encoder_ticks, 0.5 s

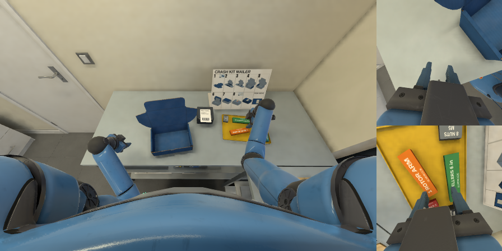R joints 23 25 82 3 -97 -106, 577 -415 83, 17 -1 -99, 98 -11 17, 58. L joints 34 -9 130 15 -97 -69, 407 370 130, 46 0 -89, -57 -77 -30, 38. Torso joints 748. Base. Head 0 58. Camera 99 0 810, 53 0 -85, 0 -100 0
2312,2328,2980,2086,941,839,58,2440,1944,3524,2221,946,1259,38,748,0,0,2048,2048,2708

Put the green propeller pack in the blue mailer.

2286,2509,2625,2049,1028,858,58,2440,1944,3524,2221,947,1259,38,748,0,0,2048,2048,2708
